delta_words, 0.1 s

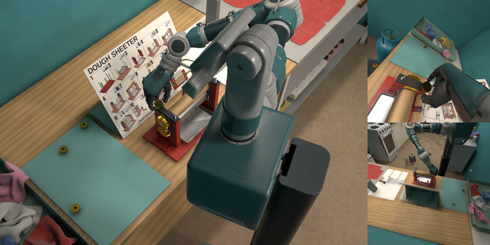R -80 1028 858, 0 100 0, -77 0 -64, 22, tips 15 21 124, 15 73 126, 6 44 74, -10 40 66, -21 39 60. Base. Camera 1220, 0 80 60, 100 0 0

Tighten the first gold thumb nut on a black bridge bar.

R right 0 ccw 13 open 1t500500500i500500500m500500500l500500500 B500500500
